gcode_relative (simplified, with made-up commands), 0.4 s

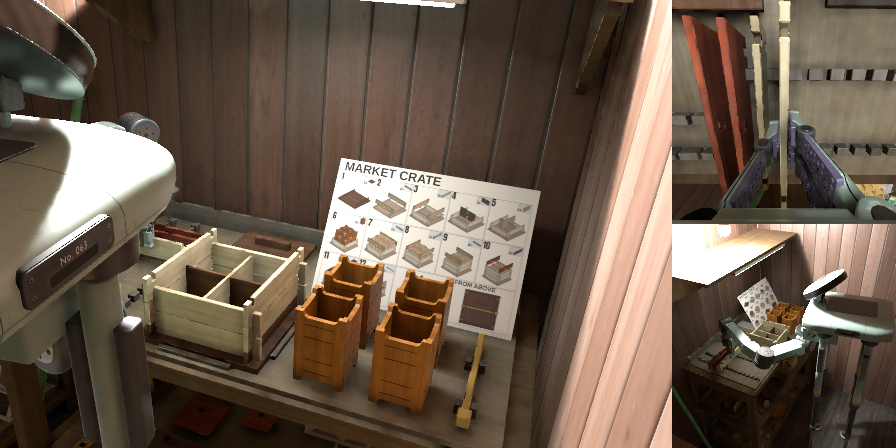R 688 138 80, 0 0 -100, -99 15 0, 8. Base. Camera -379 -470 663, 90 15 -41, 19 -98 6

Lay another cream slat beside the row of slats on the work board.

G91 G1 X0.1 Y0.0 Z-8.4 A0.0 B0.0 C0.0 S0.5
